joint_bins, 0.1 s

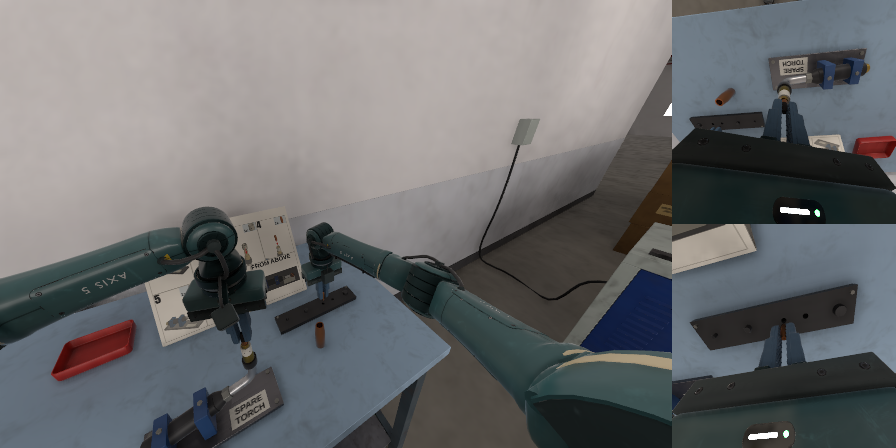R joints 67 18 -63 49 -119 89 17, 607 -197 58, 0 0 -100, 16 -99 0, 8. L joints 87 19 -81 98 -91 98 -111, 423 19 211, -1 -1 -100, 17 98 -1, 8. Torso joints 456. Base. Camera 113 -35 573, 82 -34 -46, -39 -92 0

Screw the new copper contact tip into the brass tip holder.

130 130 127 131 130 130 114 0 128 127 128 128 128 129 170 13 128 128 128 128
